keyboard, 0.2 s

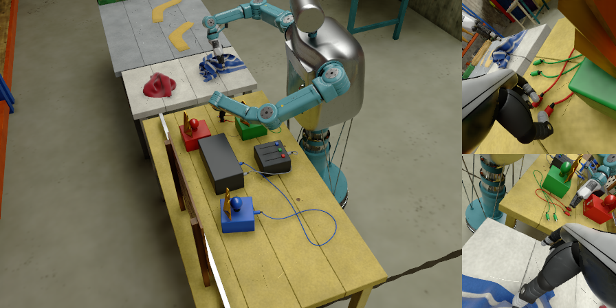R -117 1237 1955, 14 95 26, 13 24 -96, 72, tips 15 -12 123, 15 105 124, 6 44 74. L -116 1333 1574, -5 100 0, -5 0 -100, 11, tips 18 -28 106, 18 -66 107, 6 -44 74. Base. Camera 2159, -4 71 70, 100 6 0

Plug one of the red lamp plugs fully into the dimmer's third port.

L> d1 f17 w2
